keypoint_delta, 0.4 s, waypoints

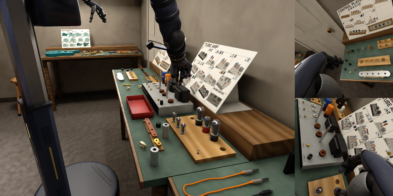R 124 251 759, 0 100 0, 46 0 89, 32, tips 15 23 124, 24 71 125, 6 70 125, -10 40 66, -21 39 59. L -355 -4 1445, 0 100 0, -72 0 -69, 96, tips 15 12 123, 21 -106 124, 4 -106 125, -13 -107 122, -28 -104 102. Base. Camera 450, 0 38 92, 100 0 0

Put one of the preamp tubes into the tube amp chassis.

R500605496501500501499500502t500500500i500500500m500500500r500500500l500500499 L501500500500500500500500500 B500500500
